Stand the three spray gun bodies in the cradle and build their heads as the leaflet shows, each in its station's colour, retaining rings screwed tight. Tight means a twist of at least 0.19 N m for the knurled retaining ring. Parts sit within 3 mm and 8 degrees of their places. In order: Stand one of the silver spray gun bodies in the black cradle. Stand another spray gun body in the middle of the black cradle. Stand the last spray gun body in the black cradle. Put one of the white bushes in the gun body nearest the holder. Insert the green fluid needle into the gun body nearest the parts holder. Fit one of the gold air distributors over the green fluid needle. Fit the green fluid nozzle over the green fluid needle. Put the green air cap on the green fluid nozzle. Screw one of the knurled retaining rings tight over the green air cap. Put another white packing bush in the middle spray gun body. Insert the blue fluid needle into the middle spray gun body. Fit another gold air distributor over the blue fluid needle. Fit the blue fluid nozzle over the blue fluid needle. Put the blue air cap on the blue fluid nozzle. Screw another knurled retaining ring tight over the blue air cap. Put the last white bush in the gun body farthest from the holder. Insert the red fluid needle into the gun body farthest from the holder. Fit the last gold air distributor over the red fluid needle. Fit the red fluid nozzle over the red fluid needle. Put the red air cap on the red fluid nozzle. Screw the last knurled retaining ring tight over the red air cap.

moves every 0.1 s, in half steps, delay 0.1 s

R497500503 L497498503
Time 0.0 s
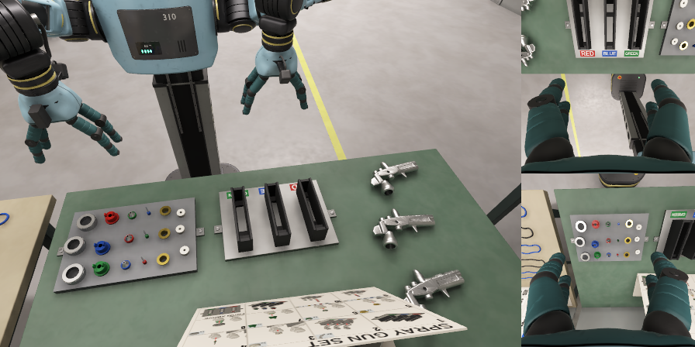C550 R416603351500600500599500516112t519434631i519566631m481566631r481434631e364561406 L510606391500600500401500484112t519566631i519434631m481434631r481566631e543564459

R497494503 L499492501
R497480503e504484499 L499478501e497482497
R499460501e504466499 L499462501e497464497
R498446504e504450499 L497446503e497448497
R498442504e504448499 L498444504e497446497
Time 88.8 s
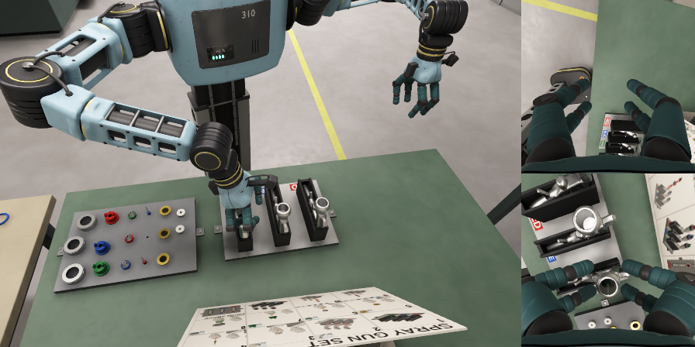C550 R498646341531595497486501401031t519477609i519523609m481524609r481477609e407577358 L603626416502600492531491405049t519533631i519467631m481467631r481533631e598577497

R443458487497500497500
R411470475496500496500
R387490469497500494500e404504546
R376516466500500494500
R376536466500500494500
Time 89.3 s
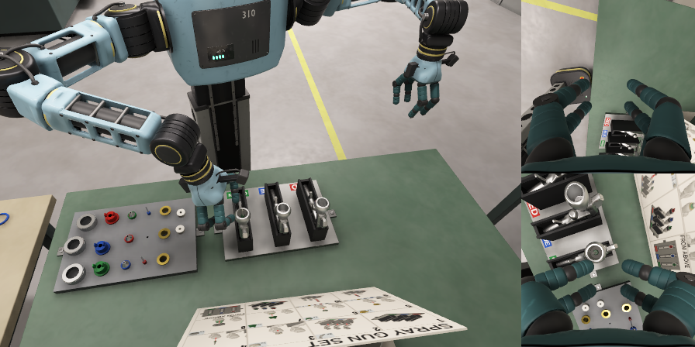C550 R482640337534594495486499401031t519477609i519523609m481524609r481477609e394576363 L603626416502600492531491405049t519533631i519467631m481467631r481533631e598577497

R384556469500500494500
R391570471499500496500
R399582474499500496500
R404590476499500496500
R419592481499500496500
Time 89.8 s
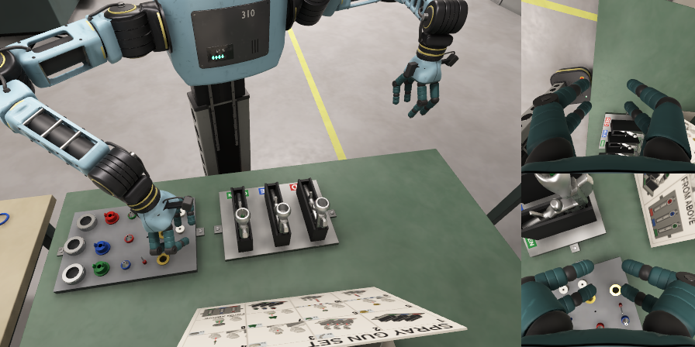C550 R459654330538592495487500401031t519477609i519523609m481524609r481477609e378582375 L603626416502600492531491405049t519533631i519467631m481467631r481533631e598577497

R437590486
R462572491
R480552496499502499500
R493528498
hold
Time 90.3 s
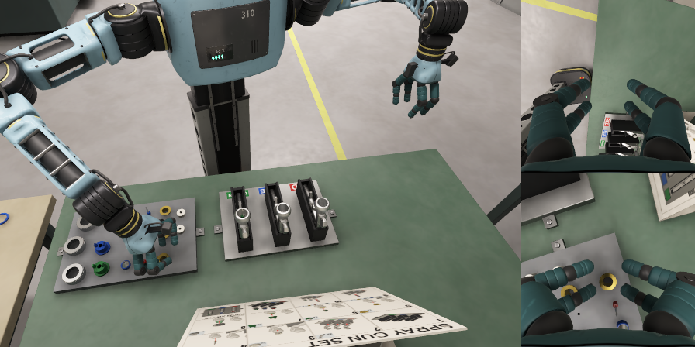C550 R448671327540591495487500401031t519477609i519523609m481524609r481477609e376586377 L603626416502600492531491405049t519533631i519467631m481467631r481533631e598577497

R500502503
hold
hold
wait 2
R499504501
R498512504
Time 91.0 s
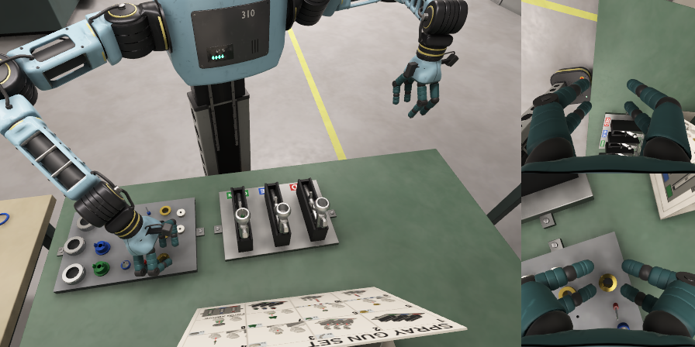C550 R448671328540591494486500401031t519477609i519523609m481524609r481477609e376586377 L603626416502600492531491405049t519533631i519467631m481467631r481533631e598577497

R498522504
R498528504
R500526503
R499522501e512498487
R499512501e507500493
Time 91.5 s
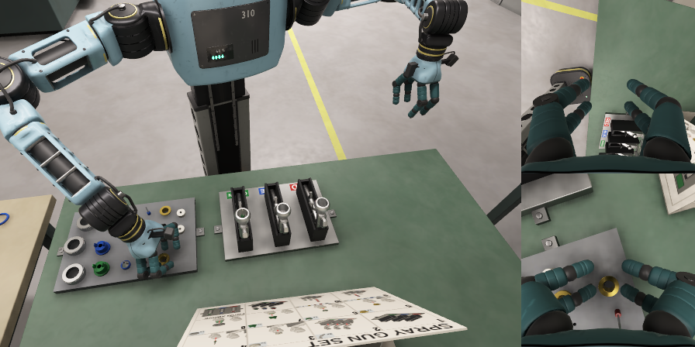C550 R448677328540591495486500401031t519477609i519523609m481524609r481477609e377588376 L603626416502600492531491405049t519533631i519467631m481467631r481533631e598577497

Re504500496
hold
hold
hold
Rt500506500i500495500m500494500r500506500
Rt500510500m500489500r500510500
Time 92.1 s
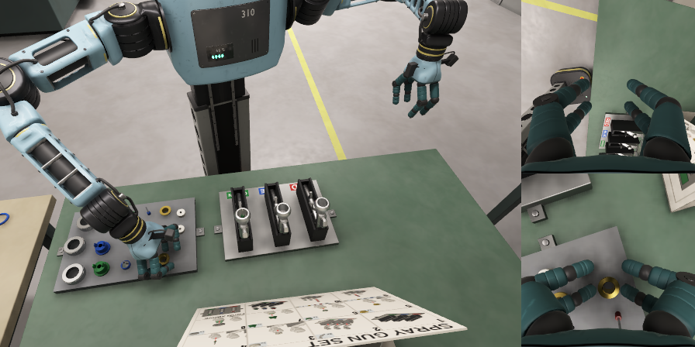C550 R448678328540591494486500401030t519477609i519523609m481523609r481477609e378587375 L603626416502600492531491405049t519533631i519467631m481467631r481533631e598577497

Rt500505500i500495500m500495500r500505500
Rt500505500i500495500m500495500r500505500
Rt500503500i500495500m500500499r500501500
Rt500501500i500499500m500499499r500501499
Rt500500499i500498498m500496497r500504497
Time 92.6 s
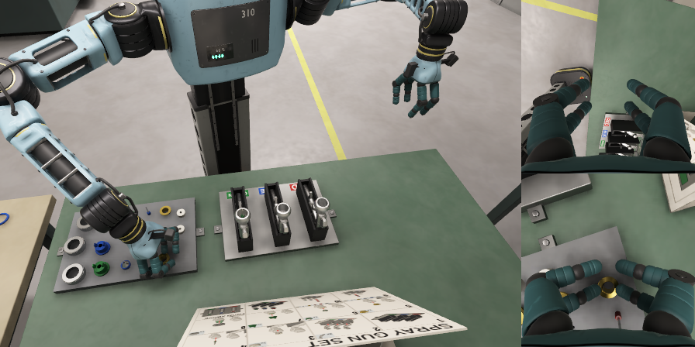C550 R448678328540591494486500401013t519486609i519516609m481517610r481483610e378587375 L603626416502600492531491405049t519533631i519467631m481467631r481533631e598577497

Rt500502498i500496497m500493496r500507496
Rt500504496i500494495m500491494r500509494
Rt500503497
Rt500502499i500497498
hold
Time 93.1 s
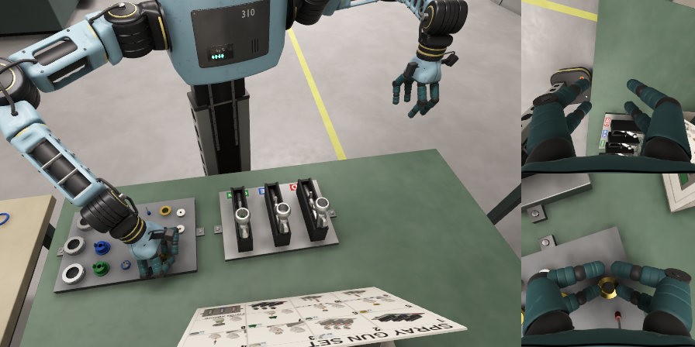C550 R448678328540591494486500401005t518489605i519510605m481517609r481483609e378587375 L603626416502600492531491405049t519533631i519467631m481467631r481533631e598577497

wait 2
R499498501
R499488501t500499500
R500474503
R501452501
R503430503
R518408505
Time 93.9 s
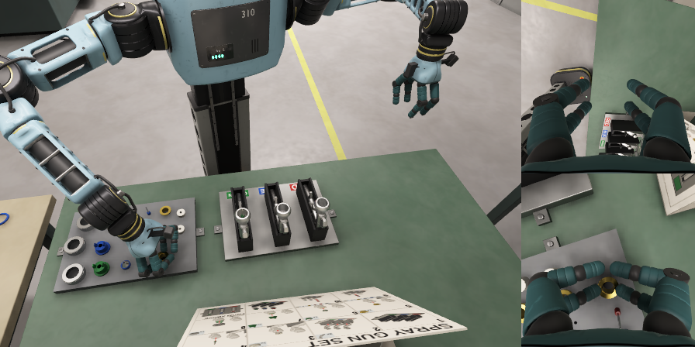C550 R448674328540591494486500401005t519489606i519510604m481517609r481483609e377586377 L603626416502600492531491405049t519533631i519467631m481467631r481533631e598577497

R538394512
R558388518
R572390521
R581394524e527472470 Le500500497
R588400526
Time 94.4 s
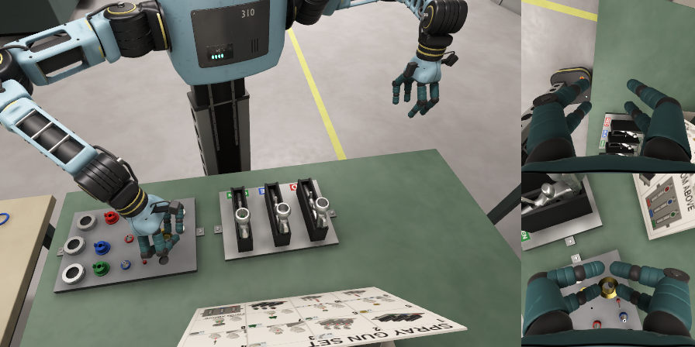C550 R457652330540591494486499401005t518489606i519510604m481517609r481483609e375583378 L603626416502600492531491405049t519533631i519467631m481467631r481533631e598577497

R593408529
R603422531
R613442533e577470445
R618466536e585470445
R614490535
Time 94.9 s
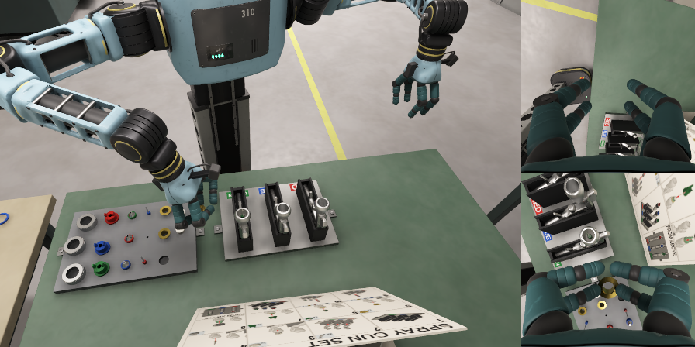C550 R478634336540592494486500401005t518489606i519510604m481517609r481483609e386576368 L603626416502600492531491405049t519533631i519467631m481467631r481533631e598577497

R600510531
R568524522
R535530512
R510522505
hold
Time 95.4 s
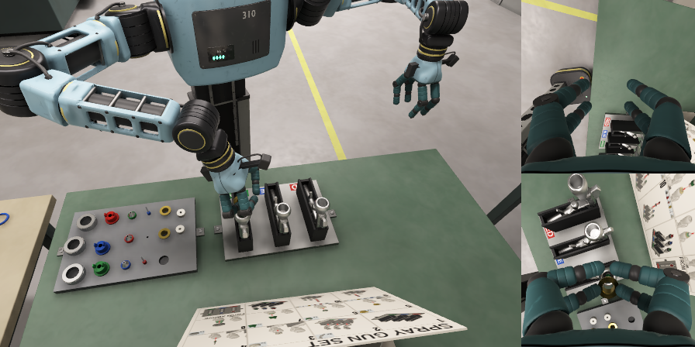C550 R498635342539592494486500401005t519489606i519510604m481517609r481483609e401574360 L603626416502600492531491405049t519533631i519467631m481467631r481533631e598578497

hold
hold
R499500501
hold
hold
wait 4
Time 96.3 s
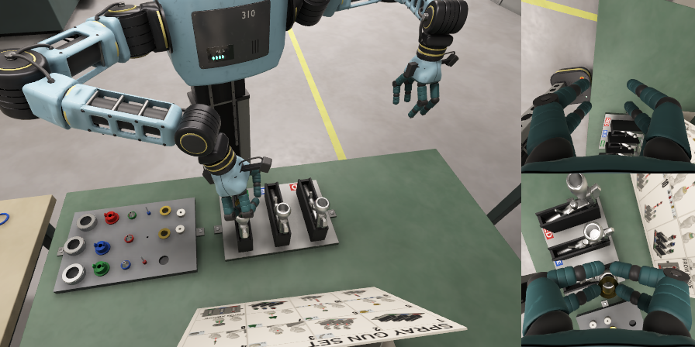C550 R498637342540591494486500401005t519489606i519510604m481517609r481483609e402574360 L603626416502600492531491405049t519533631i519467631m481467631r481533631e598578497

R496508501
R496518501
R496530501
R497536503
R497534503
R499528501
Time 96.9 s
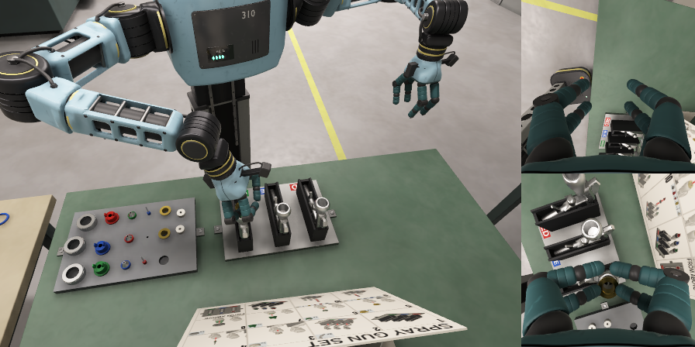C550 R498641342540591494486500401005t518489606i519510604m481517609r481483609e402576360 L603626416502600492531491405049t519533631i519467631m481467631r481533631e598578497

R499520501
R499516501
R497510503
hold
hold
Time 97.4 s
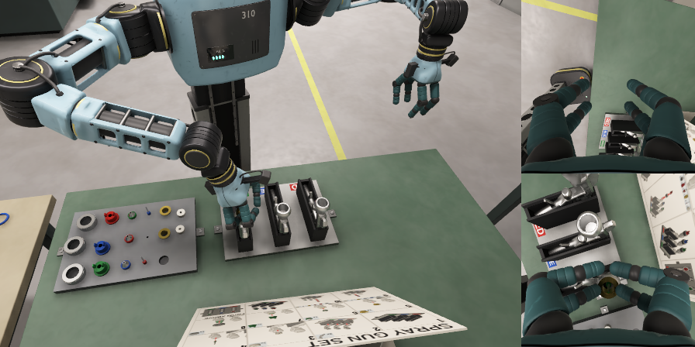C550 R498646342540591494486500401005t518489606i519510604m481517609r481483609e403578359 L603626416502600492531491405049t519533631i519467631m481467631r481533631e598578497

R497500500
hold
Rt500499500i500502501m500492495r500508495
Rt500494503i500508504m500499499r500501499
Rt500487505i500514506m500506501r500494501
Rt500486504i500515505m500509501r500491501
Rm500509502r500490502
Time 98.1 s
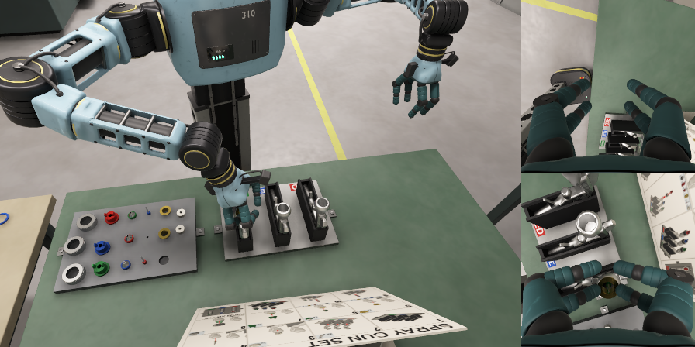C550 R498646342540591494486500401017t519483609i519516608m481518609r481482609e403578359 L603626416502600492531491405049t519533631i519467631m481467631r481533631e598578497

Rr500494501
hold
hold
R499492501
R497480503
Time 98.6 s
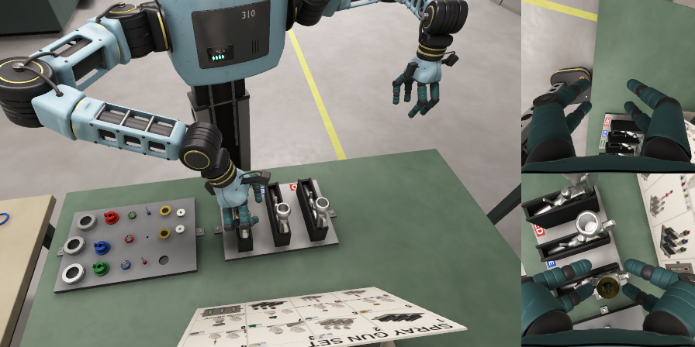C550 R498646342540591494486500401036t519474610i519526610m481526611r481474611e402578359 L603626416502600492531491405049t519533631i519467631m481467631r481533631e598578497

R481468506501498501500
R454460512501496504500
R421468520500492506500e434484532
R392482526501490507500
R376502533501488510500
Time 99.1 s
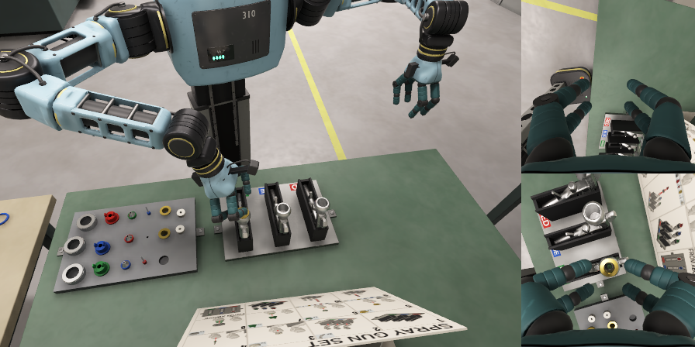C550 R489640344538592495489499401036t519474610i519526610m481526611r481474611e396576362 L603626416502600492531491405049t519533631i519467631m481467631r481533631e598578497

R371518535502488511500
R372530534502488511500
R373540532502488511500
R376548533502486511500
R378554531502486511500
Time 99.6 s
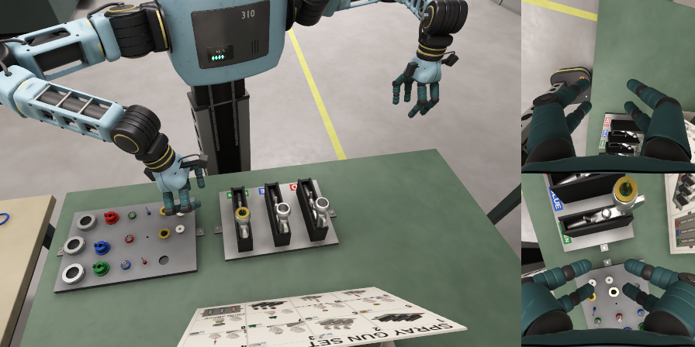C550 R462645350533595498497499400036t519474610i519526610m481526611r481474611e376580377 L603626416502600492531491405049t519533631i519467631m481467631r481533631e598578497

R379556533501488513500
R378558531499488511500
R379558533499488511500
R379560533499488511500
R389564529501488510500e476508578
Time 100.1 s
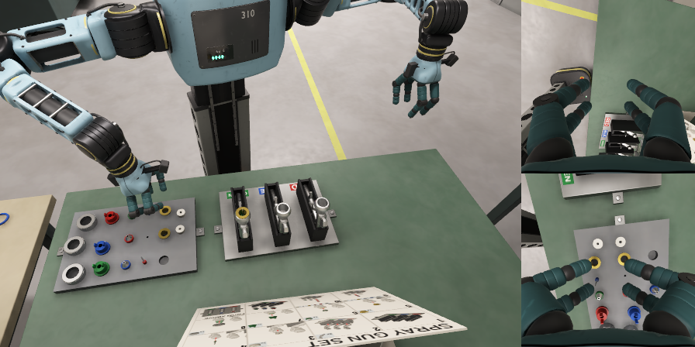C550 R436657357526597501507499400036t519474610i519526610m481526611r481474611e363585398 L603626416502600492531491405049t519533631i519467631m481467631r481533631e598578497

R405572526501490510500e485506556
R431570519e494506529
R460558512500496506500
R481538506
hold
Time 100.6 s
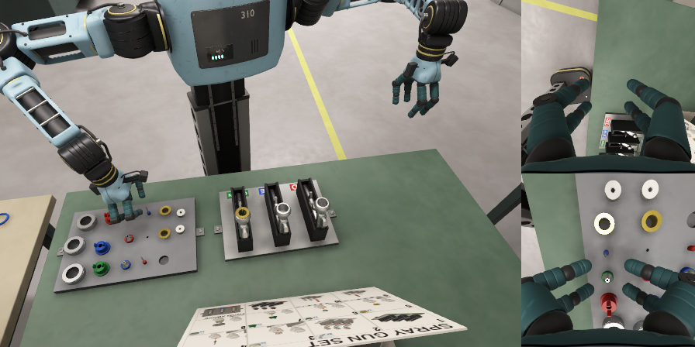C550 R420671361521598502513500401036t519474610i519526610m481526611r481474611e359586409 L603626416502600492531491405049t519533631i519467631m481467631r481533631e598578497

hold
hold
hold
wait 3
R500506503t500504498i500496498m500497498r500503498
R500514503
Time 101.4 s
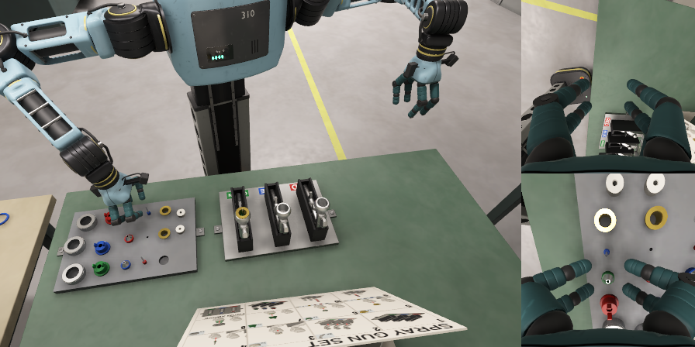C550 R420672361520598502513500401036t519474610i519526610m481526611r481474611e359586409 L603626416502600492531491405049t519533631i519467631m481467631r481533631e598578497

R499524501t500504499i500496499r500504499
R499530501t500504500i500495500m500496500r500504500
R499528501m500495500r500505500
R499522501t500502499i500497498m500496498r500504498
R500512503500500500500t500507496i500490494m500490494r500510494
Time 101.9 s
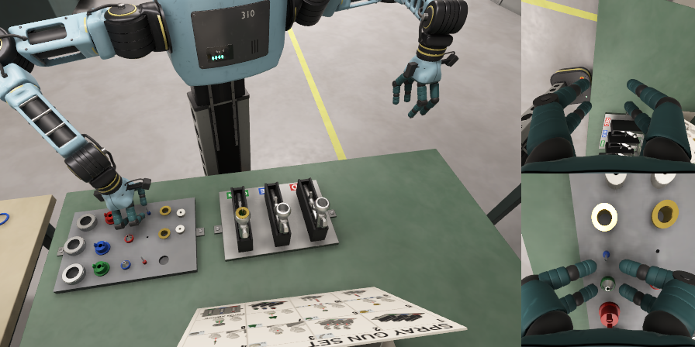C550 R420678361521598502513500401024t518480609i519520609m481521609r481479609e360586405 L603626416502600492531491405049t519533631i519467631m481467631r481533631e598578497

Rt500501500i500499500m500499500r500501500
Ri500501502
Ri500504503
hold
hold
Rt500505500i500495500m500495500r500505500
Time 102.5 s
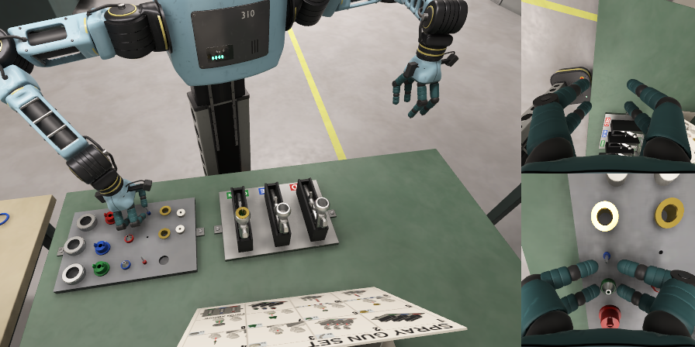C550 R420679361520598503513500401021t519481609i519518609m481519609r481481609e361586404 L603626416502600492531491405049t519533631i519467631m481467631r481533631e598578497

Ri500495500
Rt500505500i500495500
Rt500505500i500495500m500495500r500505500
Rt500501499i500498499m500498499r500502499
Rt500502499i500496498m500496498r500504498
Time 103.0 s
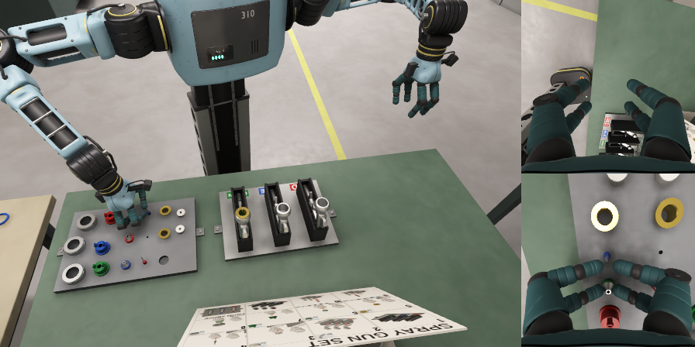C550 R420679361520598503513500401008t519488609i519512609m481514609r481486609e360586404 L603626416502600492531491405049t519533631i519467631m481467631r481533631e598578497

Rt500503498i500495497m500494497r500506497
Rm500493496r500507496
Ri500496498
Rt500501499m500492495r500508495
Rt500501499i500498499
R499498501t500502499i500498498m500491494r500509494
Ri500498498m500490494r500510494
R499496501t500502499i500498498m500490493r500510493
Rt500497503i500505504m500497500r500503500
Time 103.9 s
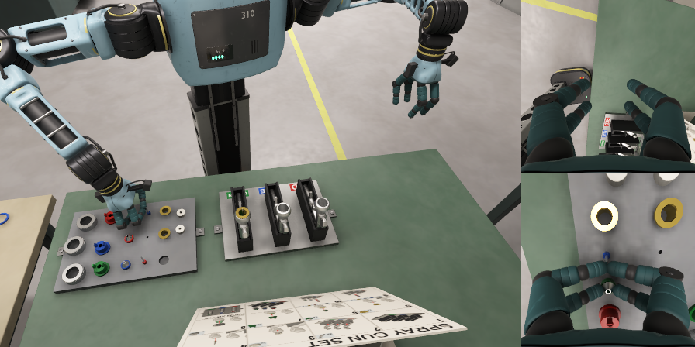C550 R420679361520598503513500401000t518492606i519506605m481514609r481486609e360586404 L603626416502600492531491405049t519533631i519467631m481467631r481533631e598578497

R500496503m500496500r500504500
R500490503m500495500
R499480501i500502502r500505499
R500460500m500494498r500505498
R503438500m500494496r500506496
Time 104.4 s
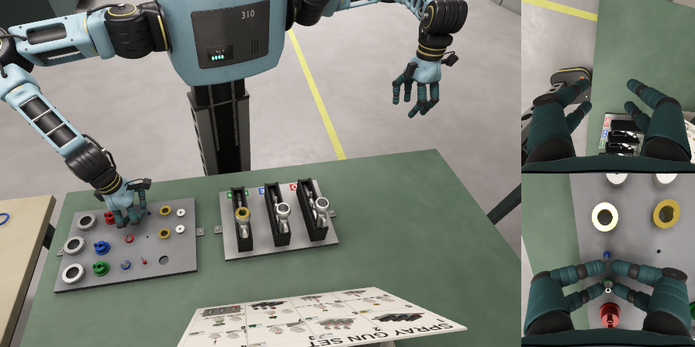C550 R420677361520598503513500401005t519490609i519510609m481513611r481486611e360586406 L603626416502600492531491405049t519533631i519467631m481467631r481533631e598578497

R521420497
R549412491m500493495r500507495
R579414483
R596422479m500492494r500508494
R608428476
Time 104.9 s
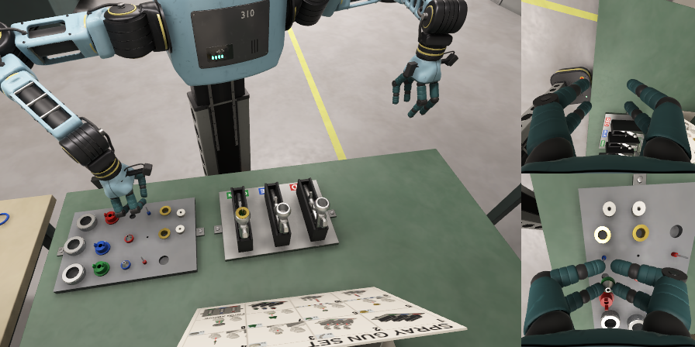C550 R426661360520598502513500401005t519489609i519511609m481513612r481487612e360585406 L603626416502600492531491405049t519533631i519467631m481467631r481533631e598578497

R610432477m500491493r500509493
R610432477
R609432478m500491492r500510492
R609434478m500490492
R612436478m500490491r500511491e585468408
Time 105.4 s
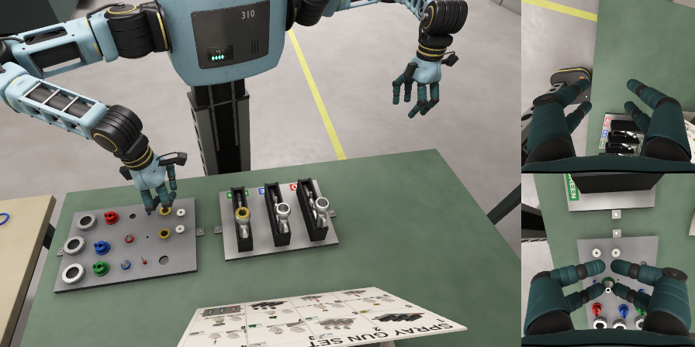C550 R450646354520598503513500401005t519489609i519511609m481513611r481487611e370582384 L603626416502600492531491405049t519533631i519467631m481467631r481533631e598578497

R613442477m500489491e593464415
R618448476m500489490e599464422
R619462474m500488490r500512490e605472431
R623474473e614478439
R618492476m500487490r500513490e613484450
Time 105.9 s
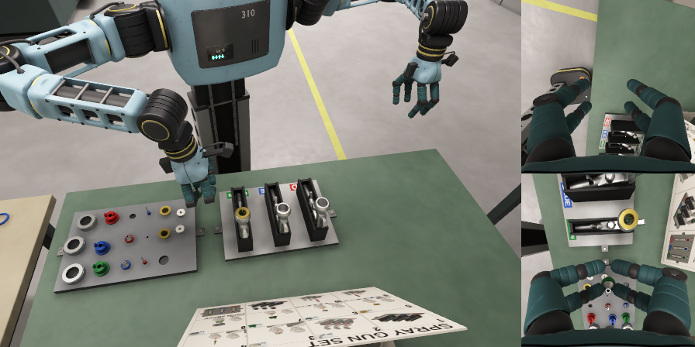C550 R475634348520598503513501401005t519489609i519511609m481513610r481487611e391575365 L603626416502600492531491405049t519533631i519467631m481467631r481533631e598577497

R608508476r500513489
R582522483m500486489r500514489
R547530490r500514488
R517528495m500485489
Rm500485488r500515487
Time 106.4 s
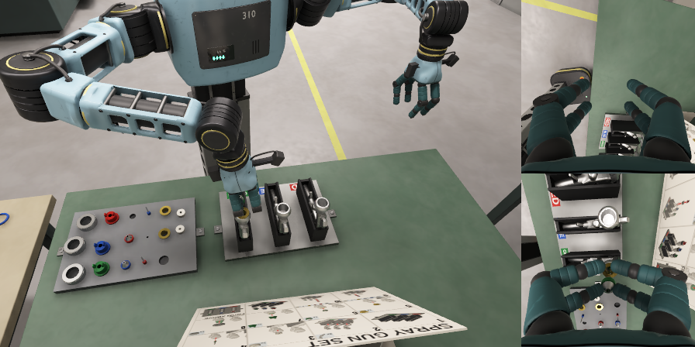C550 R497636344519598503513501401005t519489609i519511609m481513610r481487611e411574357 L603626416502600492531491405049t519533631i519467631m481467631r481533631e598578497

Rm500484488
hold
Rm500484487r500516486
Rm500483487
Rm500483486r500517485
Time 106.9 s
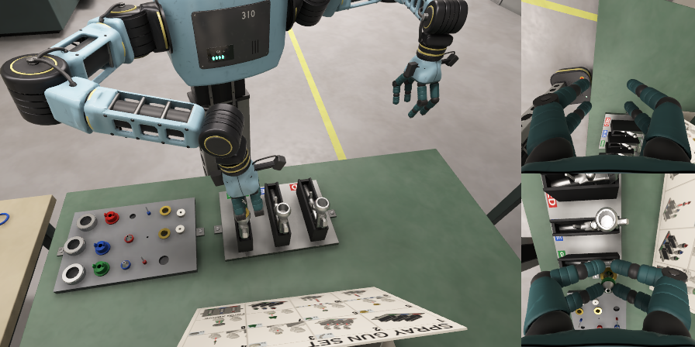C550 R498638343520598503513500401005t519489609i519511609m481513610r481487611e412575357 L603626416502600492531491405049t519533631i519467631m481467631r481533631e598578497

Rm500482486
Rr500517484
Rm500481485r500518484
hold
Rr500518483
Rm500480484r500519482
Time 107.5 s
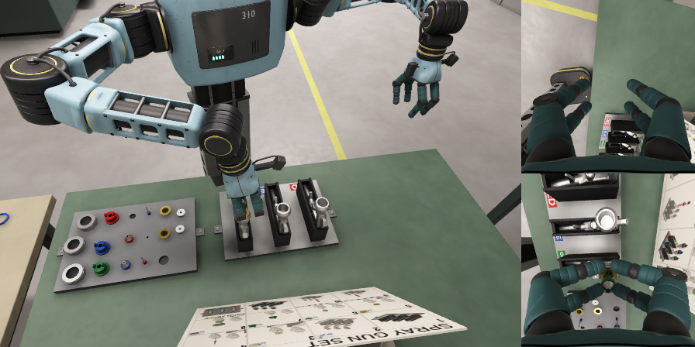C550 R498638343520598503513500401005t519489609i519511609m481513610r481487611e412575357 L603626416502600492531491405049t519533631i519467631m481467631r481533631e598578497

Rm500480483
hold
Rm500479482r500520481
R499504501
R499516501m500479481r500520480
R497526503m500478481
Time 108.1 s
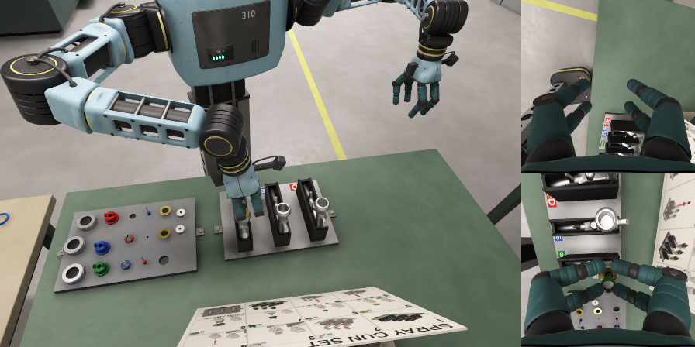C550 R498638343520598503513500401005t519489609i519511609m481513611r481487611e412575357 L603626416502600492531491405049t519533631i519467631m481467631r481533631e598578497

R497530503m500478480r500521479
R496528501
R496524501m500477479r500521478
R497516500r500522478
R499508501m500477478r500522477
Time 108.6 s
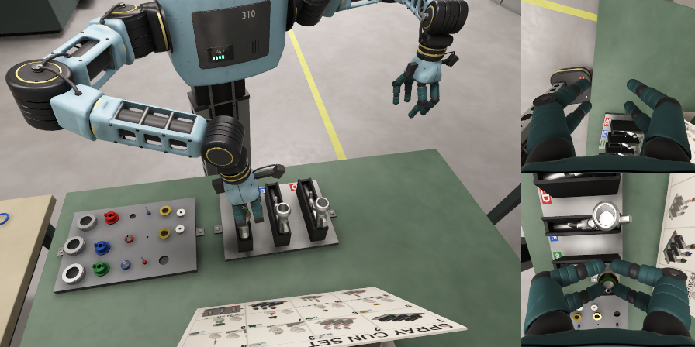C550 R498644343520598503513500401005t518489609i519511609m481513611r481487611e412577357 L603626416502600492531491405049t519533631i519467631m481467631r481533631e598578497

hold
R497500503m500476477r500522476
Rm500476476r500523476
hold
Rr500523475
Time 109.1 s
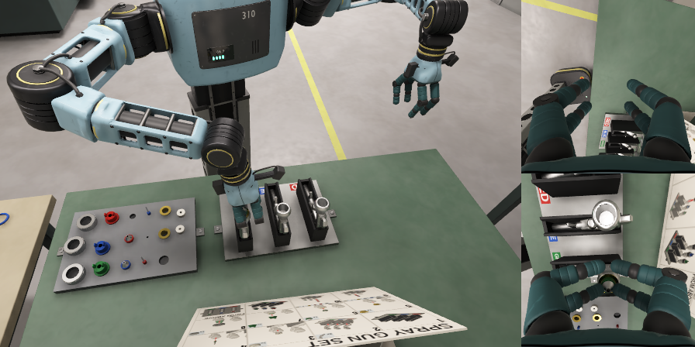C550 R498645343520598503513500401005t519489609i519511609m481513611r481487611e412578357 L603626416502600492531491405049t519533631i519467631m481467631r481533631e598578497

Rt500494500i500506500m500481478r500518477
Rt500485501i500515501m500489482r500511482
Ri500514500m500490482r500508483
Rm500492485r500507486
Rm500493489r500505491
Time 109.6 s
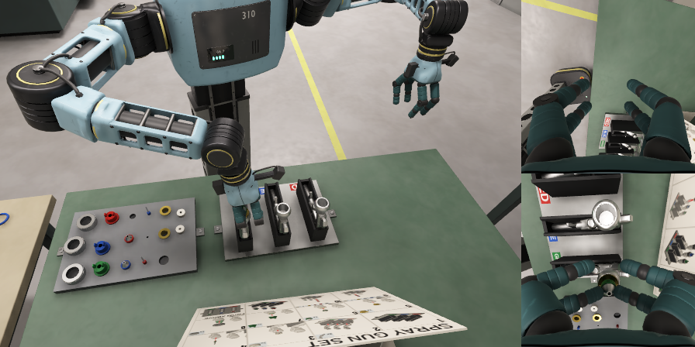C550 R498645343520598503513500401031t518476610i519523610m481514605r481486604e412578357 L603626416502600492531491405049t519533631i519467631m481467631r481533631e598578497

Rm500495492r500504494
Rm500497495r500503496
Rm500499497r500501498
R497498500m500501498r500499499
R496488501m500503500r500497501
